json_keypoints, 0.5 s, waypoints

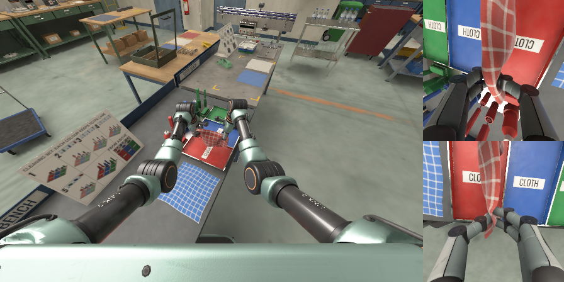R 644 -75 152, 10 16 -98, 95 -31 5, 0, tips 0 -8 144, 12 6 145, -12 7 145. L 692 73 140, 28 -17 -94, -90 28 -32, 0, tips 0 8 145, 12 -7 145, -12 -7 146. Base. Head 0 52. Camera 130 0 775, 61 0 -79, 0 -100 0
{"right": {"points": [632.3, -93.7, 270.3, 634.6, -71.6, 151.9, 653.6, -77.8, 152.8], "thumb": [0.0, -7.8, 144.5], "index": [11.5, 6.4, 145.4], "middle": [-11.5, 7.0, 145.4]}, "left": {"points": [657.9, 94.2, 253.6, 682.7, 76.3, 137.2, 700.8, 70.6, 143.6], "thumb": [0.0, 8.1, 144.7], "index": [11.5, -7.1, 145.4], "middle": [-11.5, -7.0, 145.7]}, "base": [0.0, 0.0, 0.000], "head": [-0.001, 0.908]}

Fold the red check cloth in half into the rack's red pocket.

{"right": {"points": [643.7, -93.9, 266.2, 651.6, -76.0, 147.4, 669.8, -84.1, 149.1], "thumb": [0.0, -6.3, 144.1], "index": [11.5, 4.6, 144.2], "middle": [-11.5, 4.4, 144.3]}, "left": {"points": [679.2, 92.1, 243.8, 717.2, 67.7, 132.2, 733.5, 60.3, 141.2], "thumb": [0.0, 5.5, 144.3], "index": [11.5, -3.8, 144.0], "middle": [-11.5, -4.1, 144.6]}, "base": [0.5, 0.2, -0.001], "head": [-0.001, 0.910]}
